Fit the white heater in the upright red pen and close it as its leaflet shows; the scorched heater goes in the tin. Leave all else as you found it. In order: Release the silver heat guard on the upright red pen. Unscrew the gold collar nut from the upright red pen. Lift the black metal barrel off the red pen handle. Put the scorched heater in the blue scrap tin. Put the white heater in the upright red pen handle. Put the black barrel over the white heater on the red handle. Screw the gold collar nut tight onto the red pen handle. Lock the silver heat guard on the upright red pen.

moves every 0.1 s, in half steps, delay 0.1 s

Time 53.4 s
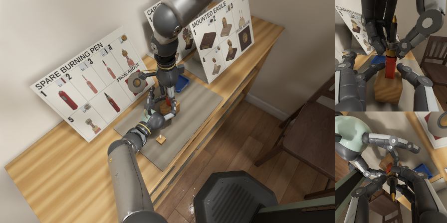C558 R494640357500600500477500597024t500481644i523509643m500523647r477509643e553522371 L494652357556508582583499444028t500523645i523415642m500478646r477412640e488595243

Rt500490500i500514502m500506499r500514502 Li500487491r500490492
Rt500490500i500513503m500504499r500513503 Li500490492r500493494
Rt500495500i500509502m500500499r500509502 Li500494495r500496497
Rm500498500 Lr500496496
Ri500503501r500503501 Lr500497497
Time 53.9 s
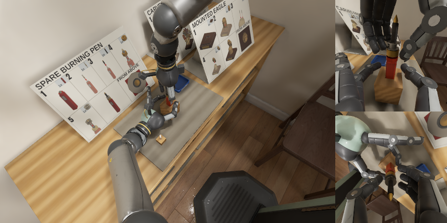C558 R494641357500600500477500597039t500472644i523524646m500528646r477524646e553522371 L494652357556508582583499444044t500531645i523401633m500470646r477400632e488595243

Rt500501500 Li500497497
R502494500 L501496496r500498498
R502478500500506500500 L488490480
R504462499502512500500i500498500m500498500r500498500 L477484461500498500500i500497497
R504466499502520502500t500504501i500496500m500495500r500496500 L480470455500490500500e491504424
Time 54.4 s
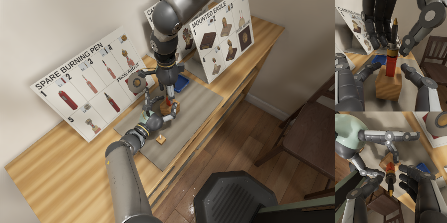C558 R494637357500600500480500598036t500472644i523526647m500526647r477525647e554521371 L492651354556509582583499444044t500531645i523400632m500470646r477398629e487595242

R504482497502526502500 L491458461500482500500
R504488497504530499500t500504500i500497500 L499456472502480500500
R502488498504530499500t500505498i500496499m500497499r500496499 L504462485502480500500
R502490502504530501500t500502500i500499500m500499500r500499500 L507470491500482500500
R502492502504526501500 L505476493500488500500
